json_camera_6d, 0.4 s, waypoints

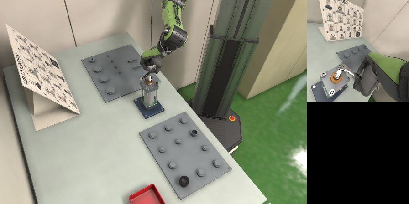R -12 -130 1059, 0 72 69, -83 -38 41, 0, tips 18 35 107, 19 55 108, 7 45 65, -10 42 58. Base. Camera 881, 3 -64 -77
{"arm": {"position": [-0.012, -0.130, 1.059], "rotation": [-0.560, 0.573, -0.599, -0.829, -0.383, 0.408], "gripper": 0.000, "thumb": [0.018, 0.035, 0.107], "index": [0.019, 0.055, 0.108], "middle": [0.007, 0.045, 0.065], "ring": [-0.010, 0.042, 0.058]}, "base": [0.000, 0.000, 0.000]}

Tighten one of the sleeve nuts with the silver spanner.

{"arm": {"position": [-0.018, -0.140, 1.057], "rotation": [-0.468, 0.644, -0.605, -0.884, -0.333, 0.329], "gripper": 0.000, "thumb": [0.018, 0.039, 0.105], "index": [0.020, 0.052, 0.105], "middle": [0.007, 0.045, 0.065], "ring": [-0.010, 0.041, 0.058]}, "base": [0.000, 0.000, 0.000]}
